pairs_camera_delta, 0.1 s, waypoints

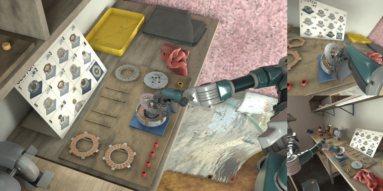R 62 61 1294, -42 69 59, -62 -69 37, 9, tips 19 29 106, 18 62 108, 6 44 69, -10 41 62, -21 40 56. Base. Camera 1084, 0 -68 -73

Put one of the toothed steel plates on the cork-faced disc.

position x=+0 y=+9 z=+14 rotation rx=-1.2 ry=-2.6 rz=+1.2 grip=-2 thumb thumb_x=+0 thumb_y=+0 thumb_z=+0 index index_x=+0 index_y=-3 index_z=-2 middle middle_x=+0 middle_y=+0 middle_z=-1 little little_x=+0 little_y=+0 little_z=+0 | base forward=+0 left=+0 turn_left=+0.0
